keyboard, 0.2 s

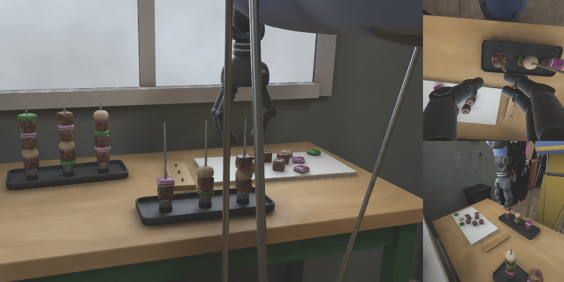R 77 255 1017, -1 100 0, -95 -1 -31, 40, tips 0 -32 177, 15 30 178, -15 31 178. Camera 414, 0 26 97, 100 -2 0

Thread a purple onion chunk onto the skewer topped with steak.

> d35 f9 w36 q5
